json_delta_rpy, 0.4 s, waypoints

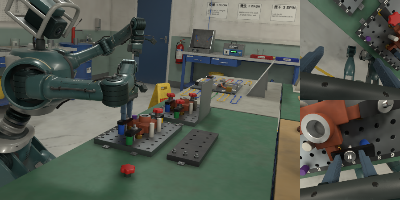R 388 -29 92, 0 0 -100, -47 -88 0, 38. L 425 225 263, 0 0 -100, 0 -100 0, 110. Base. Camera 376 -1268 467, 8 97 -24, 100 -7 7

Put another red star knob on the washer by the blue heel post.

{"right": {"position": {"x": 0.1, "y": 1.2, "z": 29.7}}}
